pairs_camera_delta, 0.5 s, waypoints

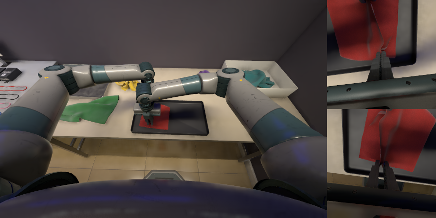R -81 81 700, -1 56 83, 100 3 -1, 12. L -84 -37 781, -1 56 83, -100 -3 2, 2. Base. Camera 679, 0 -56 -83

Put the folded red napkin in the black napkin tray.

R: position x=+0 y=-3 z=-2 rotation rx=+0.0 ry=+0.2 rz=-0.1 grip=-5 | L: position x=+1 y=-1 z=-3 rotation rx=+0.0 ry=+0.2 rz=-0.2 grip=+1 | base forward=+0 left=+0 turn_left=+0.0
